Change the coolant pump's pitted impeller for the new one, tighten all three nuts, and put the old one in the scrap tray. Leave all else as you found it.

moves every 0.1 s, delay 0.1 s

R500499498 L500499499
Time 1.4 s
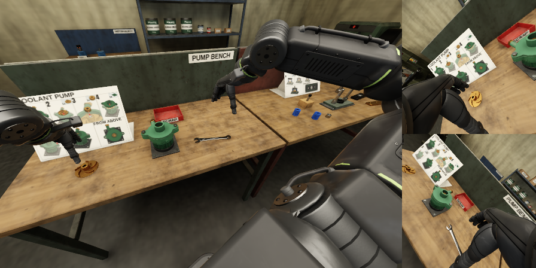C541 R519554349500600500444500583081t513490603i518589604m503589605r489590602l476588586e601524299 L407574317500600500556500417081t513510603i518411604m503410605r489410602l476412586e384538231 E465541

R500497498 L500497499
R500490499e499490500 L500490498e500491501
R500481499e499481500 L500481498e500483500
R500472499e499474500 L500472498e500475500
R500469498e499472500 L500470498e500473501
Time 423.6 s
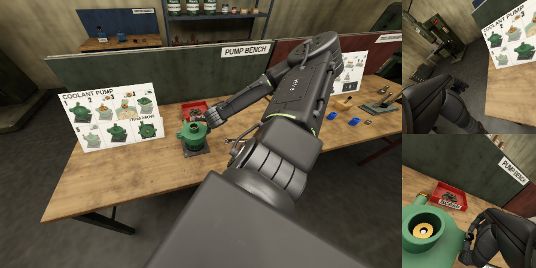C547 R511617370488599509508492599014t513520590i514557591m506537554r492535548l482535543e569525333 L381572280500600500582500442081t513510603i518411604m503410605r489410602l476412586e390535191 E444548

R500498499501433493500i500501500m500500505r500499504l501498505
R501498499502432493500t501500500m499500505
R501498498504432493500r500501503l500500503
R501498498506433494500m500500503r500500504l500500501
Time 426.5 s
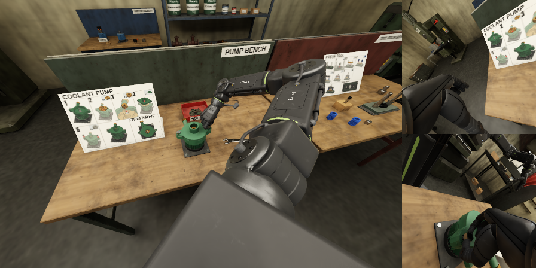C547 R509617369487599506424494435006t514525590i515550591m506537556r492534551l482533546e573538334 L381572280500600500582500442081t513510603i518411604m503410605r489410602l476412586e390535191 E444548

R503500500493567498500m500500498r500500498l500501498
R503500500493567500500i501492496m500500498r500501498
R503500500493567501500m500501498l500501498
R503499499493567503500
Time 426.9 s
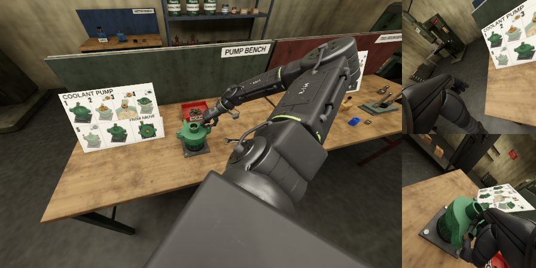C547 R510617370493600506400493498006t514525590i516550591m506537554r492534549l482534544e576529329 L381572280500600500582500442081t513510603i518411604m503410605r489410602l476412586e390535191 E444548

R503499499494567504500
R503499498494566505500r499501499e482479503
R503499498495566506500
R503499497497566506500
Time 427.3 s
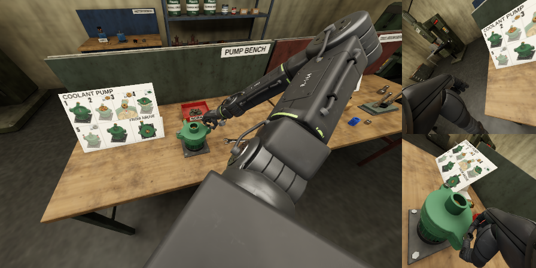C547 R510617370492600503428493569006t514525590i515550591m506538553r492535548l482535543e572519327 L381572280500600500582500442081t513510603i518411604m503410605r489410602l476412586e390535191 E444548

R503500496498567507500e491515516
R503500496499567507500
R502500496500567507500
R502500495501555505500
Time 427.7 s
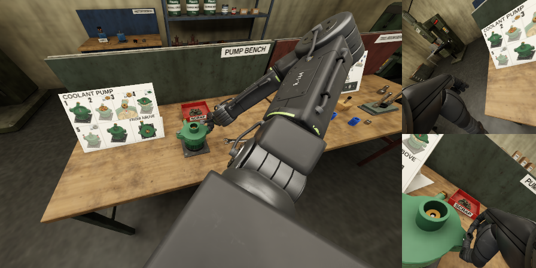C547 R511617370486599509507492599006t514525591i515549591m506538553r491535547l482535543e569526334 L381572280500600500582500442081t513510603i518411604m503410605r489410602l476412586e390535191 E444548

R501500496500535502500
Rt501504498i501496498
R500500497500505500500t499500500i500499500
R500500497501500500500t500499500i500501500
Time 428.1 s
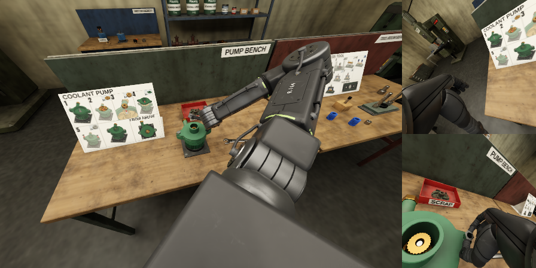C547 R511618369488598514545493589006t514525590i515550591m506538553r491535547l482535543e568534336 L381572280500600500582500442081t513510603i518411604m503410605r489410602l476412586e390535191 E444548

R501500498501498500500t500498500i500501500
R501500499500486499500t500497500i500501499
R500499500499466497500t500496500i500502499
R500498500499448494500t499495500i499507499m500499503r500500502l500499503
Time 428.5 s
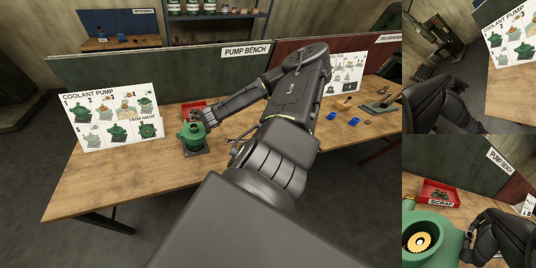C547 R511618369487598514542493590009t514523590i515552592m506538553r491535547l482535543e568533336 L381572280500600500582500442081t513510603i518411604m503410605r489410602l476412586e390535191 E444548

R500497500500438493500t500498500i499506500m500498506r500499503
R500497499501434492500m500498506r500499506l501498505
R500498499502433493500t500501500m500500506l500499503
R500498499503433493500t500501500r500499504l500500502
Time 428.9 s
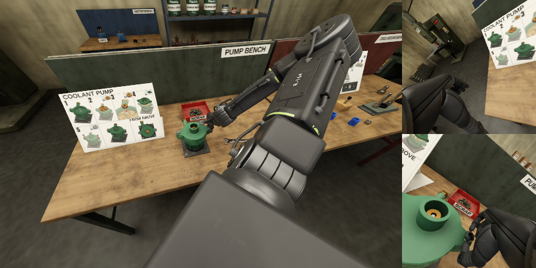C547 R510618370489599505479492597015t514520590i514558591m506536558r491534550l482534546e569521331 L381572280500600500582500442081t513510603i518411604m503410605r489410602l476412586e390535191 E444548

R501499499505433494500m500501503l500500501
R502499499506433495500r500500502l501500501
R501500498507433496500
R501500498507433497500l500500501e512537506
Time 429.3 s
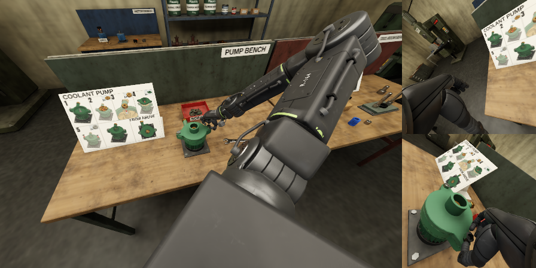C547 R510618370493600504411492545015t514520590i514558591m506537562r491534555l482533548e575524327 L381572280500600500582500442081t513510603i518411604m503410605r489410602l476412586e390535191 E444548

R500499498507433499500l500500501
R500499498507433501500
R500499498507432502500
R500499498507432504500
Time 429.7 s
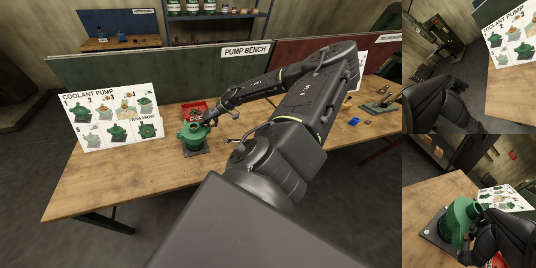C547 R509618369491599506403493478015t514521590i514558591m506537562r491534555l482533549e576533330 L381572280500600500582500442081t513510603i518411604m503410605r489410602l476412586e390535191 E444548

R500499498506433505500
R501498498504445504500
R500498499502467502500
R500499499t501505500i501496500
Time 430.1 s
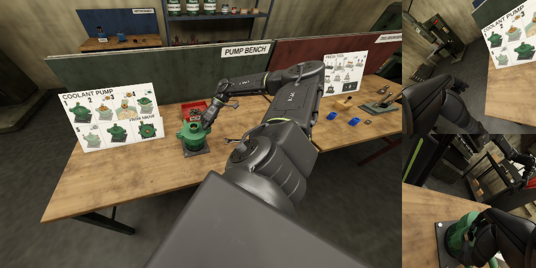C547 R509617368482598504445493417015t514521590i514558591m506537562r491534555l482533549e570545337 L381572280500600500582500442081t513510603i518411604m503410605r489410602l476412586e390535191 E444548

R500499499500497500500
R501499498500501500500i500495500
R501499499500502500500t500502500i500496501
R500499499t499497500i500496501
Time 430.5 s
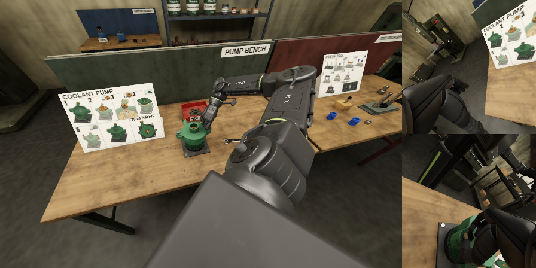C547 R510617369482598502455493411009t515524591i515554591m506537562r491534555l482533549e569547338 L381572280500600500582500442081t513510603i518411604m503410605r489410602l476412586e390535191 E444548

Ri501495500
Rt500500499i500498499
Rt501505498i501496497m500500499r500500499
Rt501508497i501494496m500500497r500500497l500500498
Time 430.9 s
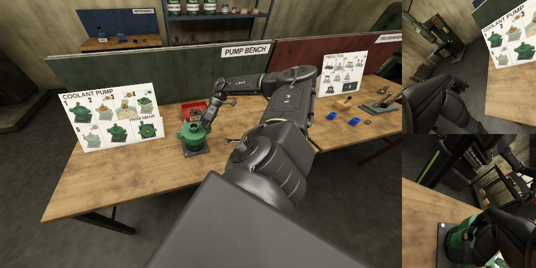C547 R509617369482598502454493412009t514522591i515551592m506537562r491534555l482533549e569547338 L381572280500600500582500442081t513510603i518411604m503410605r489410602l476412586e390535191 E444548

Rt501508497i502493496l501500498
R501499499500504500500i502492496m500500497
R500498498499522498500t501507498m500500497r500500498l501501498
R501497498497542497500r500500498
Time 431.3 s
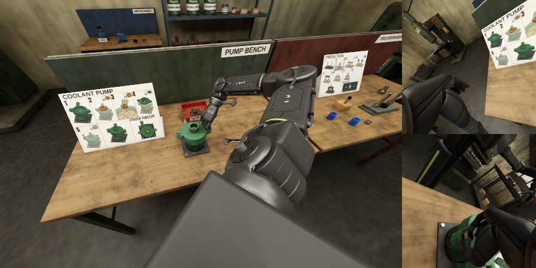C547 R509617369482598502453493412005t514526589i516551591m506537559r491534553l482533548e569547338 L381572280500600500582500442081t513510603i518411604m503410605r489410602l476412586e390535191 E444548

R501498499496557496500m500500497r500500498l500500498
R502498499494564496500r500500498l500500498e519466478
R502498499493567497500
R502498499493567499500t502508497m500500498r500501498l500500498
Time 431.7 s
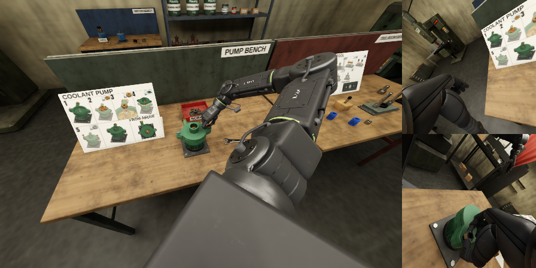C547 R509617369490599506409494459006t514526590i517550591m506537556r492534550l482534545e575534331 L381572280500600500582500442081t513510603i518411604m503410605r489410602l476412586e390535191 E444548

R503498499493567501500
R503498499493567502500
R503498498494567503500i500492497m500501498r500501498l500501499
R503498498494567504500
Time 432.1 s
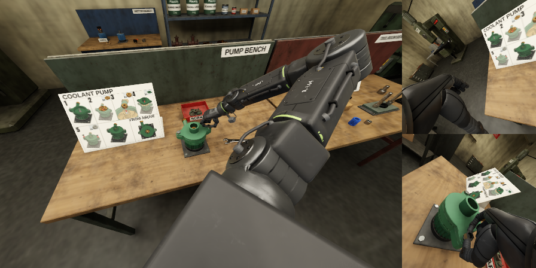C547 R510617370494600504404493527006t514526590i517550591m506537554r492535549l482534543e576525327 L381572280500600500582500442081t513510603i518411604m503410605r489410602l476412586e390535191 E444548

R503498498495567506500
R503499498496567506500e480492511
R504499497497567507500
R503500496498566507500
